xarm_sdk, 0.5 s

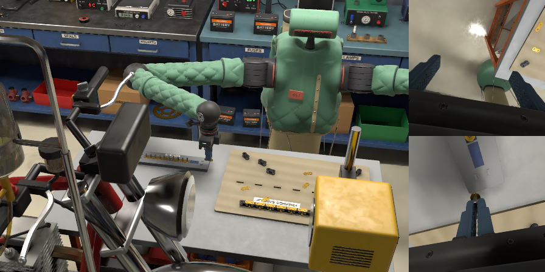R 614 -389 73, 0 0 -100, -99 16 0, 5. L 647 426 279, 0 0 -100, 0 -100 0, 110. Base. Camera 2142 -201 1342, -79 -11 -60, -12 99 -1
right.set_servo_cartesian([614.3, -389.0, 73.4, -179.8, 0.0, -99.5])
right.set_gripper_position(36)
left.set_servo_cartesian([646.5, 425.7, 279.2, 179.9, 0.1, 0.0])
left.set_gripper_position(850)
base.move(0.0, 0.0, 0.0)

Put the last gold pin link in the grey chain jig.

right.set_servo_cartesian([590.5, -449.8, 46.8, -179.9, -0.3, -93.7])
right.set_gripper_position(0)
left.set_servo_cartesian([646.6, 425.0, 279.4, 179.9, 0.1, 0.0])
base.move(0.0, 0.1, 0.0)
